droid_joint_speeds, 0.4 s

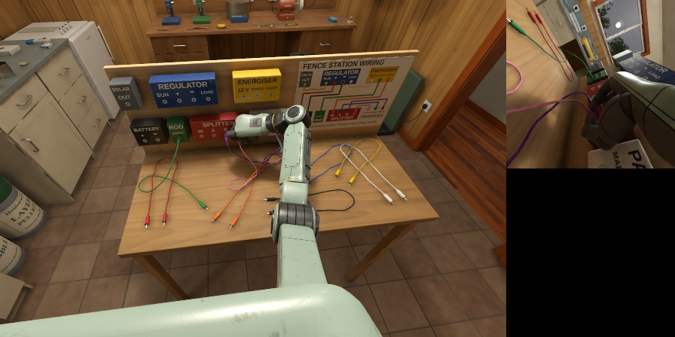R joints -75 50 57 62 -87 -101, 62 753 106, -31 51 -80, -93 0 36, 0, tips 22 42 129, 25 69 130, 8 53 78, -13 50 70. Torso joints 564. Base. Head 83 48. Camera 39 79 682, 8 66 -74, 99 -12 0

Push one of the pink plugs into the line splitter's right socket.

[0.00, 0.03, -0.07, 0.00, 0.02, -0.03, 1.00, 0.000, 0.000, 0.000, 0.000, 0.000, 0.000, 0.000, 0.000, 0.000, 0.000, 0.000, 0.000, 0.000, 0.000, 0.000, 0.000, 0.00, 0.00]
